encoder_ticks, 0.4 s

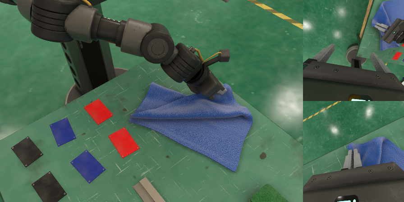R joints 98 0 -118 58 -26 27 -88, 686 90 45, 16 63 -76, 97 -24 0, 4. L joints 136 10 -135 69 -77 54 137, 593 221 272, 0 0 -100, 0 -100 0, 110. Torso joints 593. Camera 1041 -384 687, -54 35 -77, 60 80 -5
3165,2053,709,2707,1748,2354,1047,4,3591,2159,511,2834,1169,2657,3605,110,593

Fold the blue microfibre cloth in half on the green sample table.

3207,2078,728,2701,1701,2307,1121,6,3591,2159,511,2835,1169,2657,3605,110,593
